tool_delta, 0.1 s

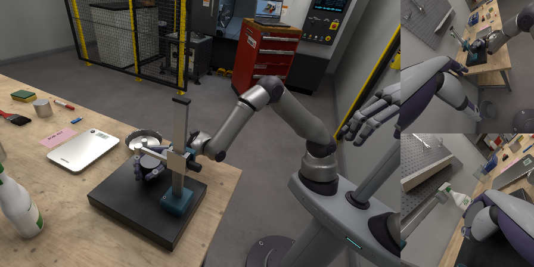R -127 478 429, -34 7 -94, -94 0 34, 14, tips 13 32 134, 24 68 135, 5 59 135, -14 71 133. L 411 238 375, 0 100 0, 100 0 8, 106, tips 17 12 136, 28 -115 137, 5 -116 138, -18 -116 134. Camera 1496, 6 59 80, 100 -9 0

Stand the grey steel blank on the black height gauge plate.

R502505521499497500486t506523494i500490498m500496498r500498499 L500500500500500500500
